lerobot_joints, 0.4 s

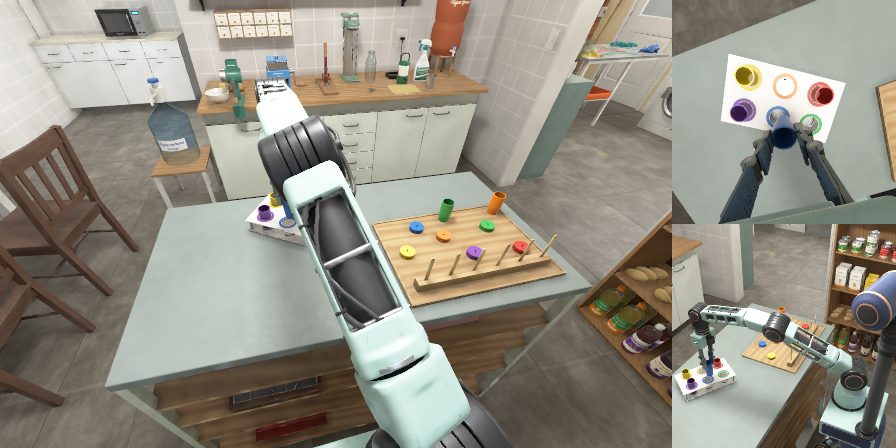R joints -18 55 -22 47 18 82 6, 680 98 153, -1 -1 -100, -9 -100 1, 37. Torso joints 380. Base. Camera 2 116 643, 72 -17 -67, -23 -97 0
{"j1.pos": -17.5, "j2.pos": 54.9, "j3.pos": -22.2, "j4.pos": 46.6, "j5.pos": 17.6, "j6.pos": 81.7, "j7.pos": 6.4, "grip.pos": 27, "t1.pos": 379.9, "forward.pos": 0.0, "left.pos": 0.0, "turn_left.pos": 0.0}

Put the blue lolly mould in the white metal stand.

{"j1.pos": -17.7, "j2.pos": 57.1, "j3.pos": -21.7, "j4.pos": 44.3, "j5.pos": 18.0, "j6.pos": 81.3, "j7.pos": 7.5, "grip.pos": 20, "t1.pos": 380.0, "forward.pos": 0.0, "left.pos": -0.1, "turn_left.pos": 0.0}
